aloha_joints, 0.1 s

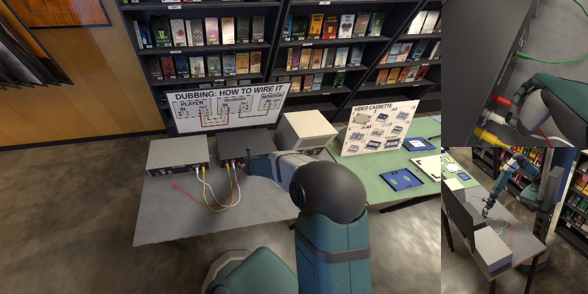R joints -63 41 107 9 106, 295 531 31, -31 67 -67, 70 -32 -64, 0, tips 18 36 106, 20 54 107, 6 44 63. Torso joints 665. Base. Head 57 51. Camera -19 235 750, 34 52 -78, 84 -54 0
[-1.105, 0.713, 1.872, 0.164, 1.849, 0.00, 0.018, 0.036, 0.106, 0.020, 0.054, 0.107, 0.006, 0.044, 0.063, 0.665, 0.000, 0.000, 0.000, 0.998, 0.899]

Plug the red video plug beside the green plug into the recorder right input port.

[-1.107, 0.724, 1.848, 0.173, 1.849, 0.00, 0.019, 0.042, 0.103, 0.020, 0.048, 0.104, 0.006, 0.044, 0.064, 0.665, 0.000, 0.000, 0.000, 0.998, 0.899]
